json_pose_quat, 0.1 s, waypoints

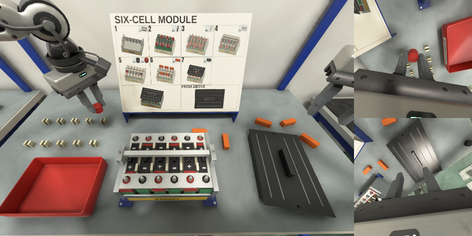R 320 -320 217, 0 0 -100, -49 -87 0, 44. L 414 234 152, 0 0 -100, -87 49 0, 23. Base. Head 0 49. Camera 118 0 432, 66 0 -75, 0 -100 0
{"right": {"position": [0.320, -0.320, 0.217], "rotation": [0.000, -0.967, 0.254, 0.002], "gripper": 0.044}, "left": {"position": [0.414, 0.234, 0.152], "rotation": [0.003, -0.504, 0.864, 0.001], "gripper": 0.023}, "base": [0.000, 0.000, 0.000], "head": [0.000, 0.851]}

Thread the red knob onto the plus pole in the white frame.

{"left": {"position": [0.372, 0.197, 0.164], "rotation": [0.001, -0.504, 0.864, -0.001], "gripper": 0.013}, "base": [-0.001, 0.000, 0.000], "head": [-0.005, 0.849]}
